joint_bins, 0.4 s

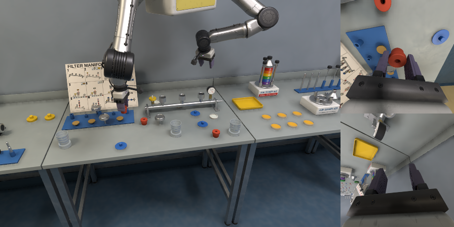R joints -57 23 -38 135 -42 -92 123, -10 -209 280, 9 -41 -91, 98 21 0, 53. L joints -34 34 -21 111 15 -67 67, 142 297 136, 0 0 -100, -58 81 0, 39. Torso joints 683. Base. Camera -786 846 732, 61 -59 -52, -70 -71 -1

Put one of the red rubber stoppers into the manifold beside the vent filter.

128 128 128 128 128 128 128 145 129 99 109 141 93 104 139 0 128 128 128 128
